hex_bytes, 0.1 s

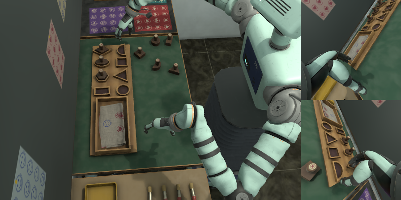R -94 991 994, -1 100 2, -77 0 -63, 46, tips 13 10 105, 17 68 105, 4 69 105. L 67 958 458, 0 100 0, 99 0 -17, 81, tips 13 10 103, 18 -89 104, 3 -90 106. Base. Camera 1095, 3 85 53, 100 -3 0

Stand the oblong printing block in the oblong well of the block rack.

88772180F7F381E7536DB800800800800800800800800800800800800800800800000800800800800800800800800800800800800
